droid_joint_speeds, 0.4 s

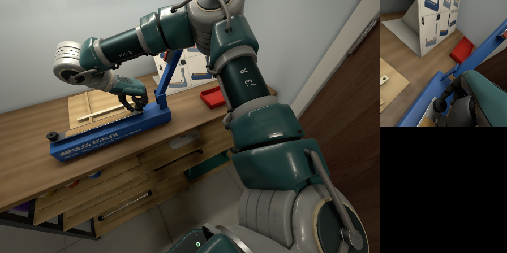R joints 115 26 -118 92 -86 106 -31, 550 -154 100, 1 0 -100, -4 -100 0, 15, tips 15 26 124, 15 69 126, 6 43 74, -10 40 66, -21 39 60. Torso joints 514. Base. Camera 115 -49 471, 51 -40 -77, -62 -79 0

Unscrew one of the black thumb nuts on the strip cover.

[0.00, 0.00, 0.00, 0.00, 0.00, 0.00, 0.00, 1.00, 0.002, 0.009, -0.002, 0.003, -0.013, -0.004, 0.000, 0.000, -0.003, 0.001, -0.001, -0.003, 0.000, 0.001, -0.003, 0.000, 0.000, 0.000, 0.000]
